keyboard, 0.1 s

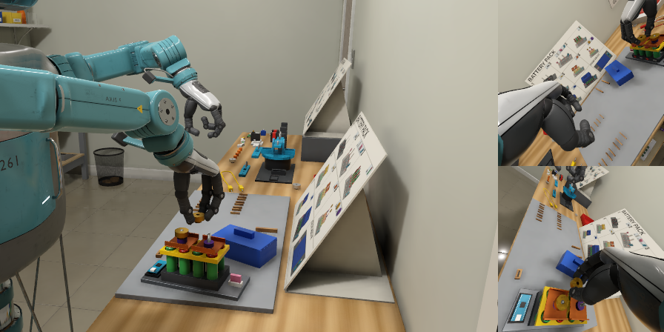R -86 312 745, -1 100 1, 69 0 72, 17, tips 15 31 124, 24 63 125, 6 63 125. L -103 243 1054, -1 100 0, -92 -1 39, 12, tips 18 -28 107, 18 -66 108, 6 -44 74. Camera 442, 1 28 96, 100 -2 0

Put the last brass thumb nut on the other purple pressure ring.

R> d7 r1 s12 q3 x15
